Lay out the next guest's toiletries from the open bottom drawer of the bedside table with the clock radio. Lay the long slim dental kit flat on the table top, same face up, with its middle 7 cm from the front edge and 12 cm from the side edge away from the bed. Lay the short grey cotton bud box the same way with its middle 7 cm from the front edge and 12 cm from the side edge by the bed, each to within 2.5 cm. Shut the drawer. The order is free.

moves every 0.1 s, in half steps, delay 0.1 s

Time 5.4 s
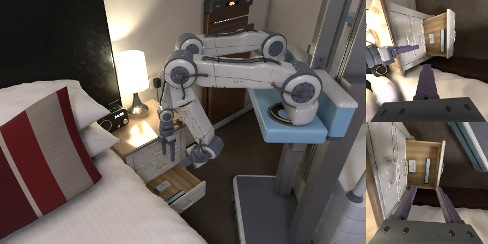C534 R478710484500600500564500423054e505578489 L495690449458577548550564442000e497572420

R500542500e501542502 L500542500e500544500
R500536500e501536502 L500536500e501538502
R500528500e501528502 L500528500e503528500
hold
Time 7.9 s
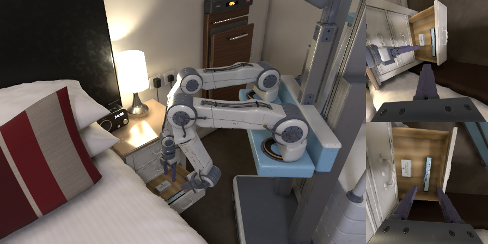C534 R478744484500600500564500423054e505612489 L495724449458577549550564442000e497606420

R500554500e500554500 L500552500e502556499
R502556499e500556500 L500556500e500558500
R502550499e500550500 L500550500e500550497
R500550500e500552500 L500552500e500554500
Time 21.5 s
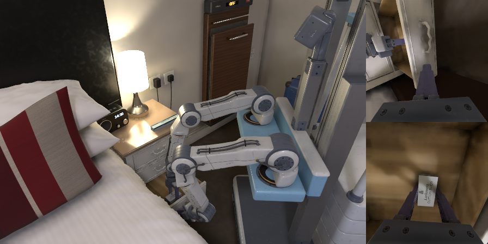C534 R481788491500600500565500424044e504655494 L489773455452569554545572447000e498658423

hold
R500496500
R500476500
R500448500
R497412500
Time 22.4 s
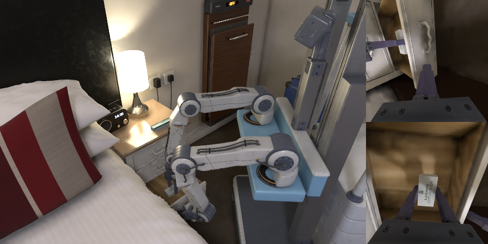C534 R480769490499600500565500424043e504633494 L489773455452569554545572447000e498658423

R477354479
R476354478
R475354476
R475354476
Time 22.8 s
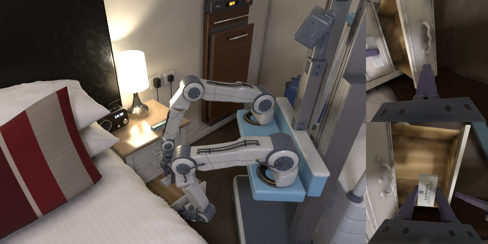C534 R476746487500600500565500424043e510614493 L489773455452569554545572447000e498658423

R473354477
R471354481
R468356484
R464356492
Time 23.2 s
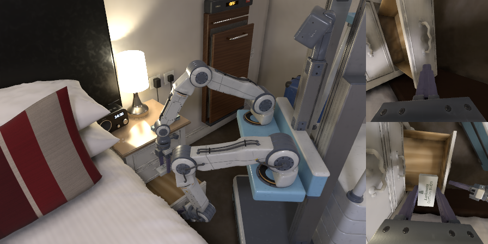C534 R472722484500600500565500424043e517599493 L489773455452569554545572447000e498658423

R459356498
R454358509
R449362518
R436376535
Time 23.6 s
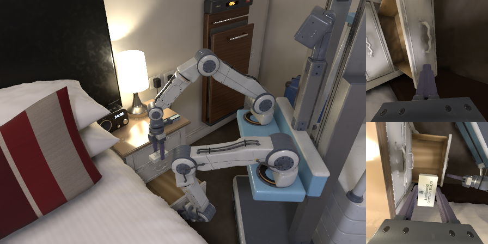C534 R465700483500600500565500424043e523590495 L489773455452569554545572447000e498658423

R423396551500498500500
R408428570
R398462585
R399498589
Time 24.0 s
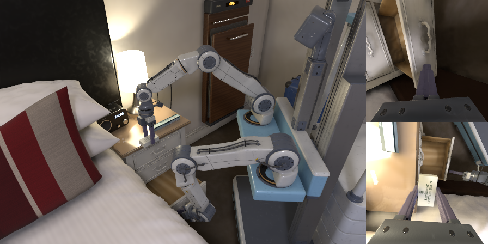C534 R453684492500600500566500425043e519594500 L489773455452569554545572447000e498658423

R408524585500500500500
R432542562
R457548539
R479538518
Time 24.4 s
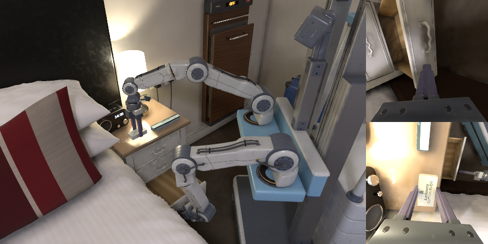C534 R439687504501600500566499425043e510609506 L489773455452569554545572447000e498658423

hold
hold
hold
hold
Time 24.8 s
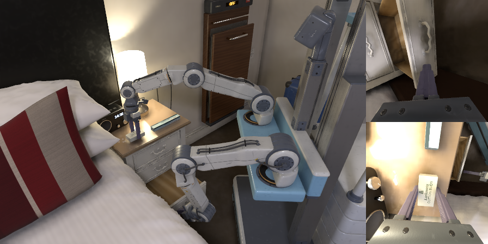C534 R438691505500600500566500425043e509612506 L489773455452569554545572447000e498658423

R500506500 L495500506502500499500
R500512500 L491500512
R500516500 L485500516500500497500
R500516500 L485498516
R500512500 L486498515
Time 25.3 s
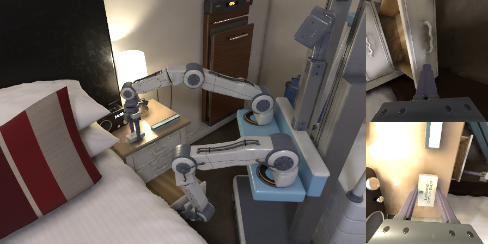C534 R438693506500600500566500425043e509612506 L488773457453569554546572447000e498657425

R500508500501500502522 L489500513
hold
hold
R500500500
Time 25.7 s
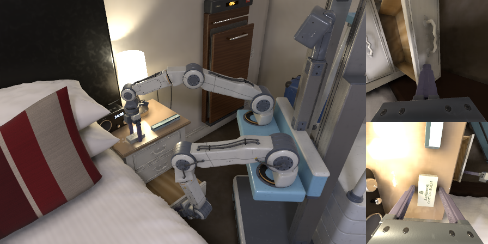C534 R438694505500600500566500425065e509612506 L486773458453570554546572447000e498657427

R500498500 L500498503
R500484500 L491498512
R502466499 L479498525
R506440495500500500504 L462500546
R516422491500500500507 L446500562
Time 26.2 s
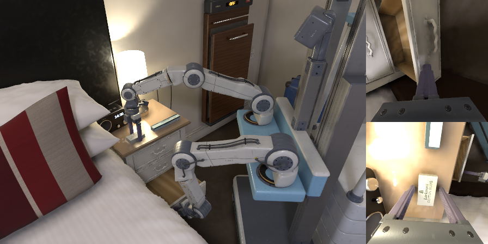C534 R438691505499600500566501425066e510610506 L484773460453570554546571447000e499656430

R539412482 L436500575
R559414472500500500506 L429498582
R574424466 L425496587
R577436463 L422496590
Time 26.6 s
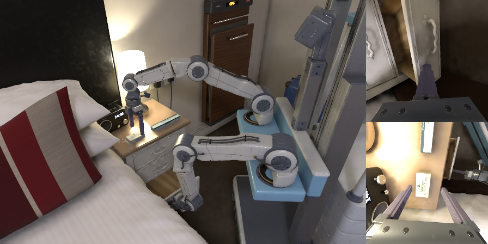C534 R444678502499600500566501425078e517597504 L474773472454570554546571447000e501655440

R566450469 L422496590
R549462476 L422498590
R531478485 L427498586
L432498580
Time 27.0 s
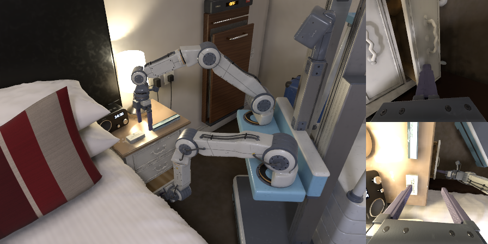C534 R454670498499600500566501425078e526587502 L462773486454570554546571447000e504656447

L444498566
L456498552
L470498537
L479498525
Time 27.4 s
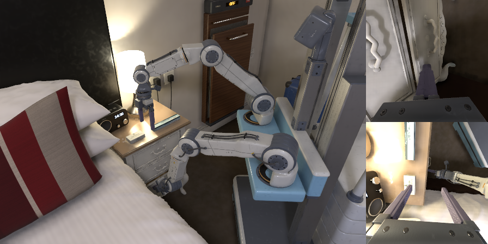C534 R455669497499600500566501425078e526586502 L453773496454570554546571447000e506660450

L486498518
L489498513
L493498510
L496498505
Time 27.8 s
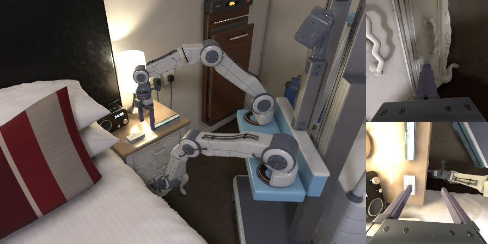C534 R455669497499600500566501425078e526586502 L451773499453570554546571447000e507661451

L505492494
L517484480
L538472457
L556468434500500500540
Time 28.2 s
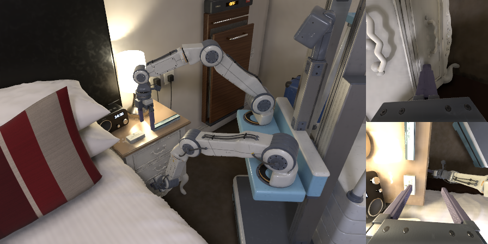C534 R455669497499600500566501425078e526586502 L452771498453570554546572447000e506657451

L566460422500500500540
L568460420500500500540
L558464433500500500540
L545474450
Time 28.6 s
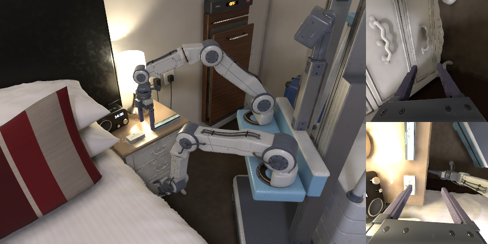C534 R455669497499600500566501425078e526586502 L462765486453570554546572447070e503647446

L528484470
hold
hold
hold
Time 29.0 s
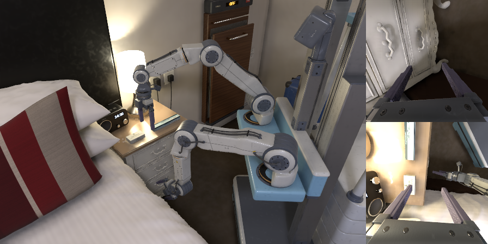C534 R455669497499600500566501425078e526586502 L467763481453570554546572447080e502645444

hold
hold
hold
hold
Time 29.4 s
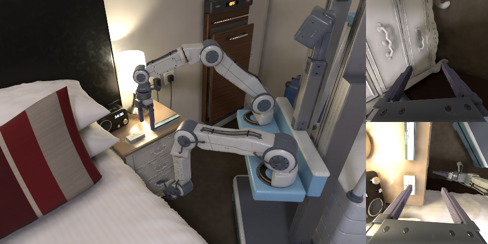C534 R455669497499600500566501425078e526586502 L467763481453570554546572447080e502645444

hold
hold
hold
hold
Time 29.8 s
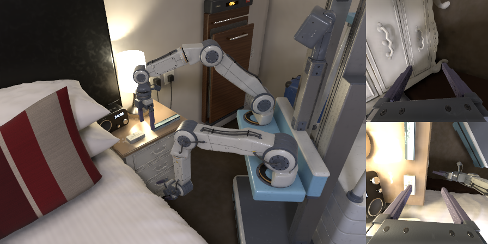C534 R455669497499600500566501425078e526586502 L467763481453570554546572447080e502645444

done
